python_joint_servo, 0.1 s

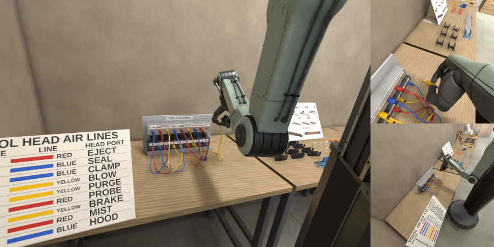R joints 60 0 115 -13 -93 84, 303 -422 215, 49 -5 -87, -68 -65 -35, 0, tips 22 42 129, 25 68 131, 8 54 76, -13 51 67. Torso joints 831. Base. Camera 103 386 491, 41 -85 -32, -89 -45 6
arm.servo_j([1.046, 0.007, 2.004, -0.233, -1.625, 1.463])
arm.gripper.move(0.000)
arm.move_thumb(0.022, 0.042, 0.129)
arm.move_index(0.025, 0.068, 0.131)
arm.move_middle(0.008, 0.054, 0.076)
arm.move_ring(-0.013, 0.051, 0.067)
torso.move(0.831)
base.move(0.000, 0.000, 0.000)

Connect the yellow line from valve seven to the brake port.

arm.servo_j([1.036, 0.054, 1.923, -0.241, -1.636, 1.457])
arm.move_thumb(0.023, 0.047, 0.127)
arm.move_index(0.026, 0.063, 0.128)
arm.move_ring(-0.013, 0.051, 0.068)
